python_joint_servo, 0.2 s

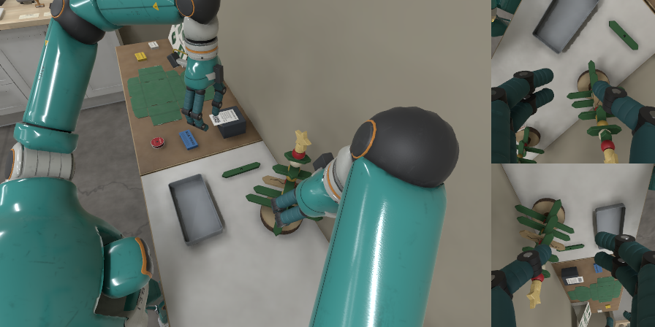R joints 114 45 -57 65 114 -107 -119, 481 -67 1275, -2 31 -95, -100 6 4, 44, tips 0 -31 146, 12 30 147, -12 30 147. L joints 143 71 -103 91 -47 102 86, 390 220 1271, -3 -2 -100, 76 64 -4, 40, tips 0 29 146, 12 -28 147, -12 -28 147. Torso joints 487. Base. Camera 317 -223 1646, 23 59 -78, 94 -33 2
right.servo_j([1.983, 0.788, -0.987, 1.139, 1.991, -1.869, -2.081])
right.gripper.move(0.044)
right.move_thumb(0.000, -0.031, 0.146)
right.move_index(0.012, 0.030, 0.147)
right.move_middle(-0.012, 0.030, 0.147)
left.servo_j([2.489, 1.241, -1.805, 1.589, -0.820, 1.775, 1.505])
left.gripper.move(0.040)
left.move_thumb(0.000, 0.029, 0.146)
left.move_index(0.012, -0.028, 0.147)
left.move_middle(-0.012, -0.028, 0.147)
torso.move(0.487)
base.move(0.000, 0.000, 0.000)

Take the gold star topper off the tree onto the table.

right.servo_j([1.986, 0.788, -0.987, 1.142, 1.992, -1.869, -2.076])
left.servo_j([2.491, 1.245, -1.804, 1.592, -0.820, 1.777, 1.505])
base.move(0.039, -0.009, 0.103)
